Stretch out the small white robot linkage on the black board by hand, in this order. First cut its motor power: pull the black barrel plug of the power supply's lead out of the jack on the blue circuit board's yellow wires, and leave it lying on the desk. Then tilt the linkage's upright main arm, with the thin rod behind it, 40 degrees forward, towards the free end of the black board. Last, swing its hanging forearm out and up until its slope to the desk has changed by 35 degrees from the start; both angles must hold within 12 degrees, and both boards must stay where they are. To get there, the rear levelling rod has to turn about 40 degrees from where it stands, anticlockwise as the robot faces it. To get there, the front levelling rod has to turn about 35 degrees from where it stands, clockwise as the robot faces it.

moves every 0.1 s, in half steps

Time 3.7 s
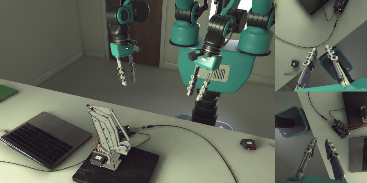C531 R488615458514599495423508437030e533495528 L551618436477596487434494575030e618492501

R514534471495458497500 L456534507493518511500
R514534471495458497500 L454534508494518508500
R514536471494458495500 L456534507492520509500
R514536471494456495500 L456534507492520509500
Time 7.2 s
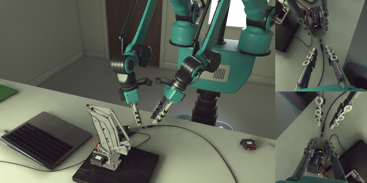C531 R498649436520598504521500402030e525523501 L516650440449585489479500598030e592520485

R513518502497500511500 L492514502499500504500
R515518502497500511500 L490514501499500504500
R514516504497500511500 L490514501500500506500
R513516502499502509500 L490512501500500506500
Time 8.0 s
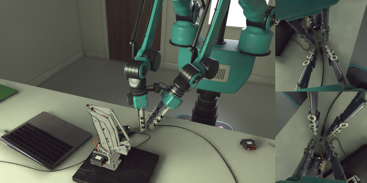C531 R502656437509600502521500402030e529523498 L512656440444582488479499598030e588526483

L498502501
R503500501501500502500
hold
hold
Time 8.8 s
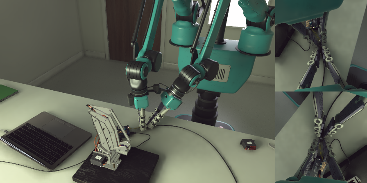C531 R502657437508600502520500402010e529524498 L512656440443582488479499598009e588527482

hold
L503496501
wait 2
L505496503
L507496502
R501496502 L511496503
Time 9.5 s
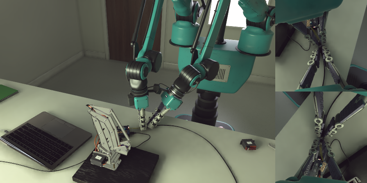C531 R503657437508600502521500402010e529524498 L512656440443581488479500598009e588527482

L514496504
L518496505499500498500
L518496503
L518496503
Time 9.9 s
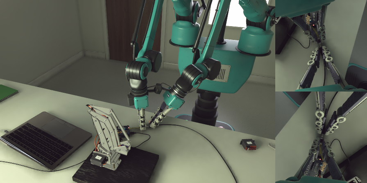C531 R502657437508600502520500402010e529524498 L514656440444582488479500598009e589526482

L518496503
L518498503
L518498505
L520498504
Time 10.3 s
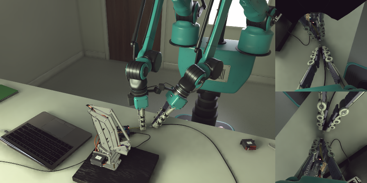C531 R502657437508600502520500402010e529524498 L517656441444582488479500598009e590526481

L521496506
L521496506
L521496506
L518496505
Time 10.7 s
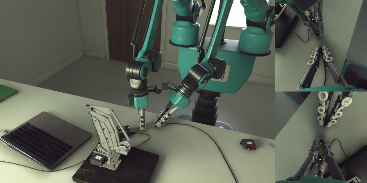C531 R502657437508600502520500402010e529524498 L520656442444582488479500598009e591525481

L514496504
hold
hold
hold
R502496499500500500520 L503496501500500500521
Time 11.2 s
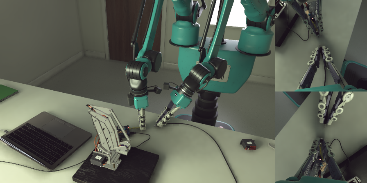C531 R502657437508600502520500402010e529524498 L522656442444582488479500598009e591524481

hold
hold
hold
hold
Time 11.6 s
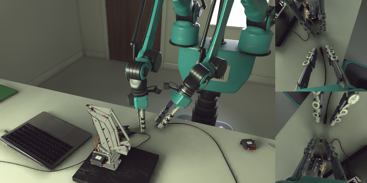C531 R502657437508600502520500402030e529524498 L522656442444582488479500598030e591524481

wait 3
R503490501 L504488499501500502540
R501482502 L506478498501500502540
R500472500 L508466498500500500540
R498466501498502501500 L510460499500500500540
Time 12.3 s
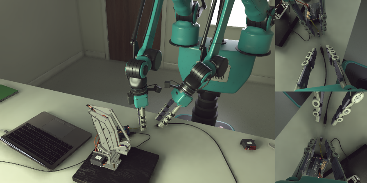C531 R502655437508600502520500402030e529522499 L523653442443582488479499598044e593522481

R497460499494512495500 L514452498500500500540
R497456499490524488500 L520448496498500501540
R495456497486532483500 L521446493498500501535
R494456495484536482500 L523448493
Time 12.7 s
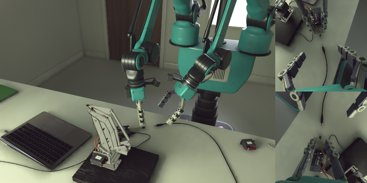C531 R501648436514599496508494401030e528517503 L525645441444582488479500598115e597514484

R494458494484538482500 L529450491
R495460491484538482500 L532452490
R493462492483536480500 L538452488
R493462492483536480500 L540452487
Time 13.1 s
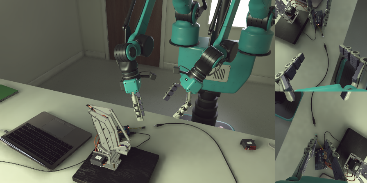C531 R500641435522596482484485402030e526513508 L531636439444582488479500598116e604507487

R489462493486536481500 L543454484
R489462493486538481500 L545456484
R487464492484538482500 L550460484
R486466490484536482500 L552462486
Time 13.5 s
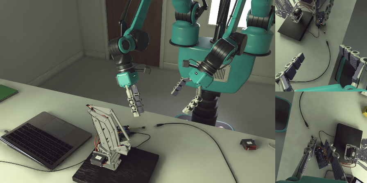C531 R498635434527591469462481409030e524510513 L538629437444582488479500598116e611501489

R486466490484536482500 L555462483
R486466488484536482500 L559464480
R486466488483538480500 L564466478
R483468486483536480500 L569468478
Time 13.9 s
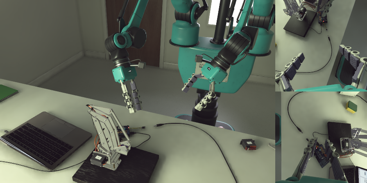C531 R495630431529584454440478423030e522508516 L547623433443582488479500598116e619497491

R481470485484536482500 L567468479
R478470484484536482500 L561472481
R479472481484538482500 L551478482
R478474482484538482500 L539484486
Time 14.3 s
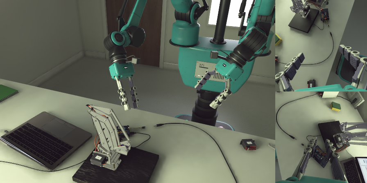C531 R491625428526575440422480441030e521507519 L559618430443582488479500598116e626493493

R478476482486536481500 L525490492
R476476482486536481500
R474476483484536482500
R474478483484538482500
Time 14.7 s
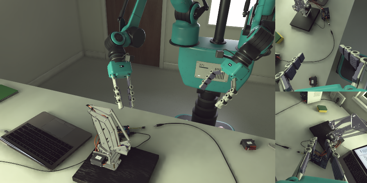C531 R486621424518565427407486465030e520507519 L563617428443582488479500598116e627493493

R474478483484538482500
R474478479484538482500
R473480479484536482500
R472482477484536482500
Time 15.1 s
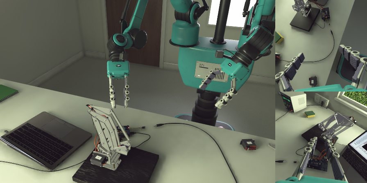C531 R480617421506556418401496489030e519508519 L563617428443582488479500598116e627493493

R470484478484536482500
R470484478484538482500
R468484477484538482500
R468486477484536482500
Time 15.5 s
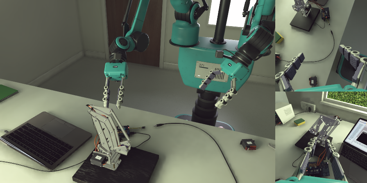C531 R475615417495549413401506510030e519510516 L563617428444582488479500598116e627493493

R468488477486534483500
R470488478487532485500
R478488482490526488500
R483490486491520492500
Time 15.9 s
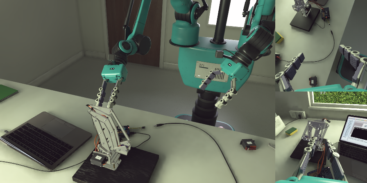C531 R469614412480543412407520531030e520512514 L563617428444582488479500598116e627493493

R489492493494512495500
hold
hold
hold
R501500497
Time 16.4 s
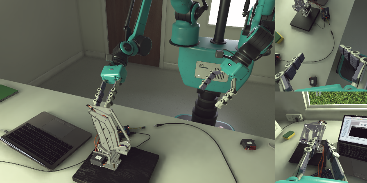C531 R467613411476541412409522535030e520512513 L563617428443582488479500598116e627493493

R500502494
R498504488500502500500
R497504484
R497506482
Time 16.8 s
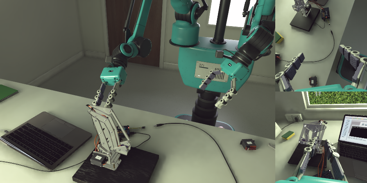C531 R467614409476541412409522536030e520514511 L563617428444582488479500598116e627493493

R496508480
R496508480500502500500
R493508479
R496506480
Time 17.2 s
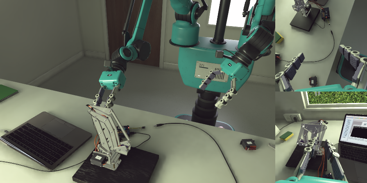C531 R466617405475541412410522536030e520517509 L563617428444582488479500598116e627493493

R496506480
R498504486
R499502490
R501500496500502500500
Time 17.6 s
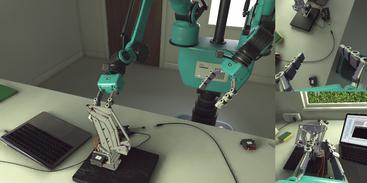C531 R465618402475541412410522536030e519519508 L563617428444582488479500598116e627493493

hold
hold
hold
R503496501500500500479
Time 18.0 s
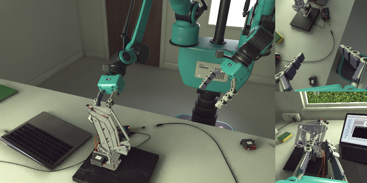C531 R465618401474541413410523537030e519519507 L563617428443582488479500598116e627493493

hold
hold
hold
hold
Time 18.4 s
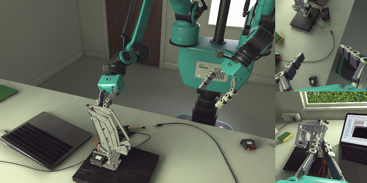C531 R465618401474541413410523537010e520519507 L563617428443582488479500598116e627493493

R500496500500500500497
hold
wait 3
R502496499501500502500
R502494499501500504500
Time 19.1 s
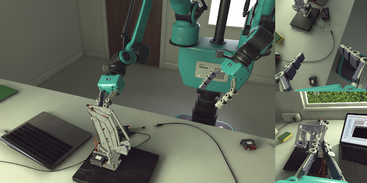C531 R465618401474541413410522537010e520519507 L563617428443582488479500598116e627493493

R506494498502500508500
R508494498503500510500
R510494499504500513500
R512494498506500513500
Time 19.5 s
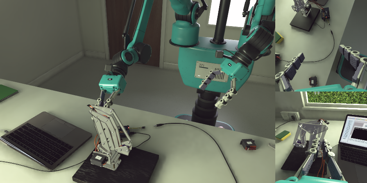C531 R466618401472542414409517538010e521518507 L563617428444582488479500598116e627493493

R512494498507500515500
R514494498507498515500
R512494498505498515500
R512494498504500511500
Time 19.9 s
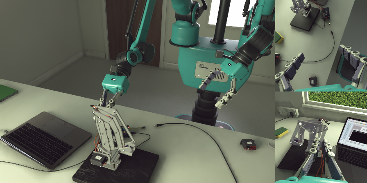C531 R467618400469543415408508538010e523517506 L563617428444582488479500598116e627493493

R508496500503500510500
R506496500
R504496501501498504500
hold
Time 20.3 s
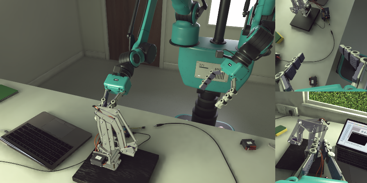C531 R468618400466543416408502538010e524517505 L563617428443582488479500598116e627493493

hold
hold
R504496501501500504500
R506496498502500506500
R508496498504500511500
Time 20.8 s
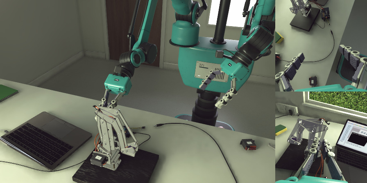C531 R468618400466542416407500538010e524517505 L563617428443582488479500598116e627493493

R510496497506500513500
R511496496507500517500
R513498496508500518500
R515498495508500520500
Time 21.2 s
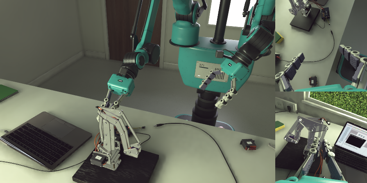C531 R470618399461542418408490538010e527517504 L563617428444582488479500598116e627493493

R517498495508500520500
R517498495508498520500
R515498495508498520500
R515500495508498520500
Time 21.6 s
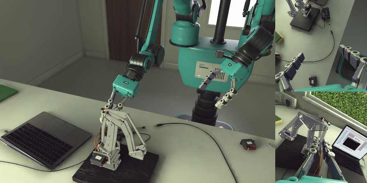C531 R473618398456541420410476537010e529518502 L563617428444582488479500598116e627493493

R515500495508500520500
R515502495508500520500
R513502496508500518500
R514500498505498515500
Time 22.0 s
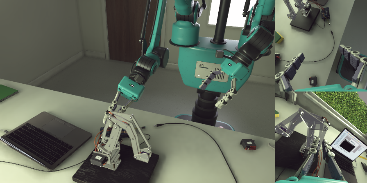C531 R475619397451539422414463536010e532519500 L563617428443582488479500598116e627493493

R512500498504498513500
R510498499504498511500
R508498500505500509500
hold
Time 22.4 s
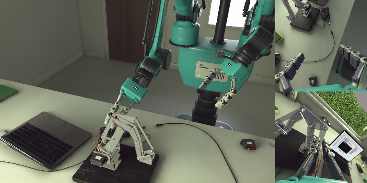C531 R477620397448538423417456534010e533520498 L563617428444582488479500598116e627493493

hold
hold
R503496501500500500520
hold
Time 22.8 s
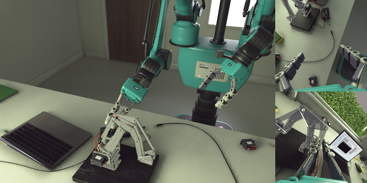C531 R477620396448538424417455534010e534520498 L563617428443582488479500598116e627493493

hold
hold
R501496502
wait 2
R504494507
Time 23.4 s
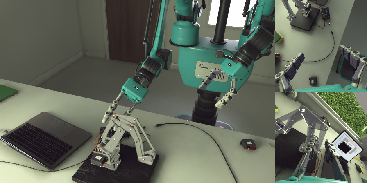C531 R477620396448538424417455534030e534520498 L563617428443582488479500598116e627493493

R507492510
R516490516497500499500
R521488519496498495500
R527486519493498485500
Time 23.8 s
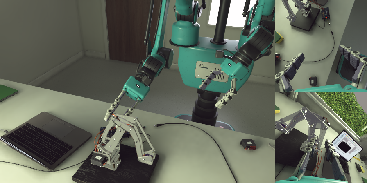C531 R479619399448538423417456534030e534518499 L563617428443582488479500598116e627493493

R530488516490500476500
R535490512489500470500
R538492509488500468500
R540494506486500469500
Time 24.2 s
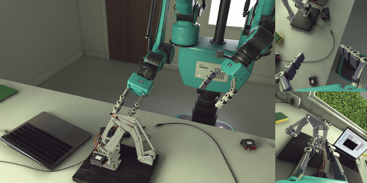C531 R485617401455541421411473536030e535515502 L563617428443582488479500598116e627493493

R539496505486500469500
R540496500486498469500
R539496496488498468500
R537498492488498468500
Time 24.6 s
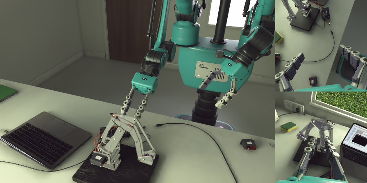C531 R492617401464542417408494538030e536513503 L563617428443582488479500598116e627493493

R539500490486500469500
R538502488486500469500
R538502486486498469500
R535504485488498468500
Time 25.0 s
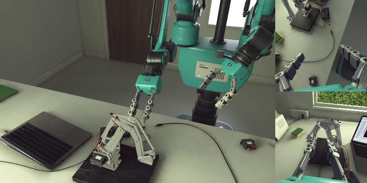C531 R498618399472542413409516537030e537514502 L563617428443582488479500598116e627493493

R534506483488498468500
R531506480486500469500
R528506476486500469500
R522506476487500471500
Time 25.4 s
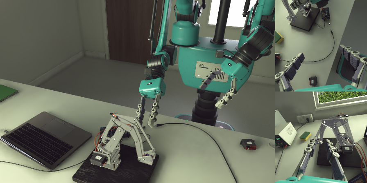C531 R504620395480539410414537535030e536517499 L563617428443582488479500598116e627493493

R518506476490498474500
R512504479491498478500
R507502483493498483500
R503500491
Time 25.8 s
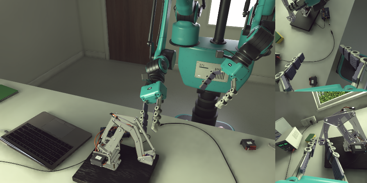C531 R507621391487536408420551532030e535520497 L563617428443582488479500598116e627493493

R501498496499500496500
hold
hold
hold
R501498497
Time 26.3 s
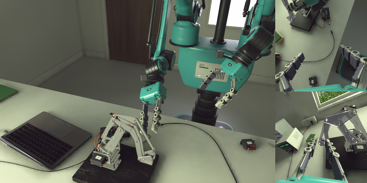C531 R507622390487536408421553532030e535521497 L563617428443582488479500598116e627493493

R500500494
R501502489
R500504485
R499506484
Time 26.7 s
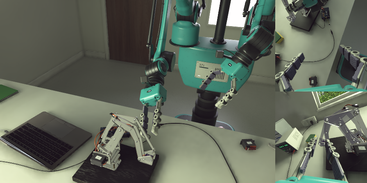C531 R506622388487536408421552532030e535522496 L563617428443582488479500598116e627493493

R498506482
R498506482
R499504484
R498502486
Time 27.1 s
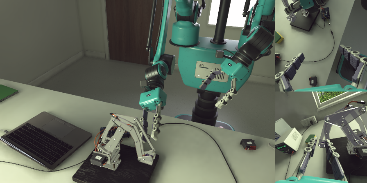C531 R506624385487536408421552532030e535524494 L563617428443582488479500598116e627493493

R499500490
R500500494
hold
hold
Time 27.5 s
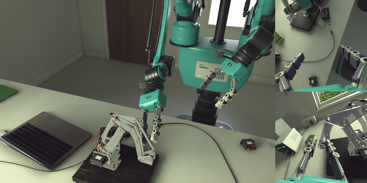C531 R506625383487536408421552532030e535525494 L563617428443582488479500598116e627493493

R501496502
hold
hold
hold
R501496502498500501478
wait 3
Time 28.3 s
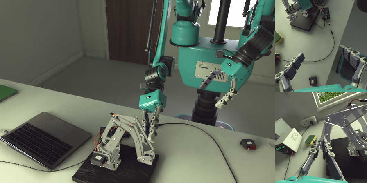C531 R506625383487536407421552531010e535526494 L563617428443582488479500598116e627493493

hold
hold
R501496502500500500497
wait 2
R503496501499502498500
R503494501499502496500
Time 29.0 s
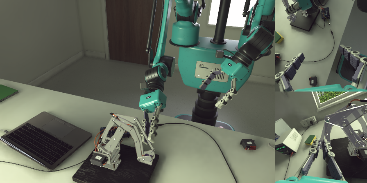C531 R506625383487536408421553532010e535526494 L563617428443582488479500598116e627493493

R504492501498500492500
R506492500497500490500
R508490500494500487500
R508488500493500485500
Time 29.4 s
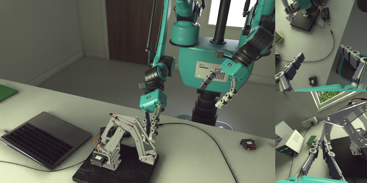C531 R507624383489534407425559531010e535525494 L563617428443582488479500598116e627493493

R510488497493500483500
R510488497492500482500
R511488496490500480500
R510486497490500480500
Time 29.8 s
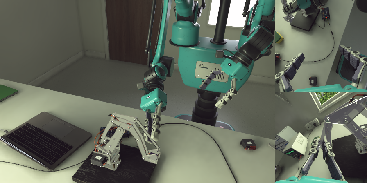C531 R509623382493531405432568527010e535526494 L563617428443582488479500598116e627493493

R510486497492500480500
R510486497492500480500
R510484499492500480500
R510484499490500480500
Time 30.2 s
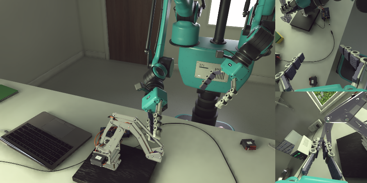C531 R510621381496527404442578524010e534527493 L563617428443582488479500598116e627493493

R510484499490500480500
R511482501490498480500
R510482499492498480500
R508484500492500480500
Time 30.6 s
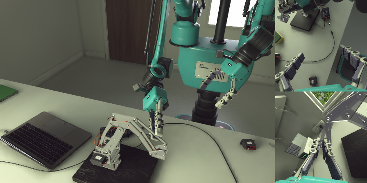C531 R512618381500522402452586519010e533527493 L563617428443582488479500598116e627493493

R508484500492500482500
R506486500491500484500
R504488501494500487500
R504490501495500489500
